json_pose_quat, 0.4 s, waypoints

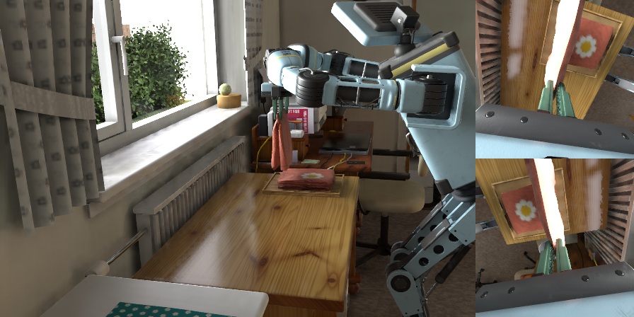R 557 -98 292, -1 1 -100, 100 5 -1, 7. L 554 36 294, 0 -2 -100, -100 -3 0, 7. Base. Camera 208 1753 586, 28 -93 -25, -96 -27 -5
{"right": {"position": [0.557, -0.098, 0.292], "rotation": [0.007, -0.690, -0.723, -0.003], "gripper": 0.007}, "left": {"position": [0.554, 0.036, 0.294], "rotation": [0.009, 0.716, -0.698, 0.008], "gripper": 0.007}, "base": [0.000, 0.000, 0.000]}

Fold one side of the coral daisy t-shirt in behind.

{"right": {"rotation": [0.004, -0.690, -0.723, -0.003], "gripper": 0.005}, "left": {"position": [0.554, 0.037, 0.294], "rotation": [0.007, 0.716, -0.698, 0.008], "gripper": 0.006}, "base": [0.007, 0.035, 0.000]}
